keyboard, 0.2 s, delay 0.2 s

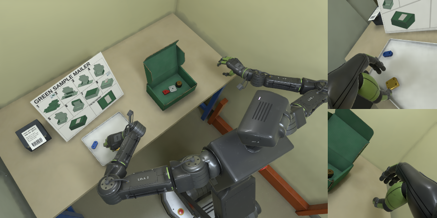R 425 1091 809, -34 85 39, -56 -52 64, 45, tips 15 17 125, 21 77 125, 4 77 125, -13 77 121, -27 80 110. L -148 1219 391, -4 100 -2, 98 4 19, 48, tips 15 -15 124, 24 -79 126, 6 -78 126, -10 -40 66, -21 -39 59. Base. Camera 1280, 8 89 44, 100 -8 0

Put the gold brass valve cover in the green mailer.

L> f15 x3 thumb 0 -2 0 middle 0 -1 -1 ring 1 0 1
